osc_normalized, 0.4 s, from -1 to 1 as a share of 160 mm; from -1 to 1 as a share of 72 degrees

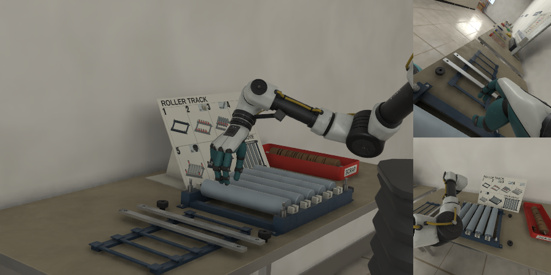R 470 -385 116, 0 0 -100, 52 85 0, 39, tips 15 20 125, 23 73 126, 7 74 125, -10 40 66, -21 39 59. Base. Camera 378 1199 532, 10 -98 -19, -99 -11 5

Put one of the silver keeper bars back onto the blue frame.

[0.252, 0.405, -0.040, 0.000, 0.000, 0.000, 0.19, 0.000, 0.000, 0.000, 0.000, 0.000, 0.000, 0.000, 0.000, 0.000, 0.000, 0.000, 0.000, 0.000, 0.000, 0.000, 0.000, 0.000, 0.000]
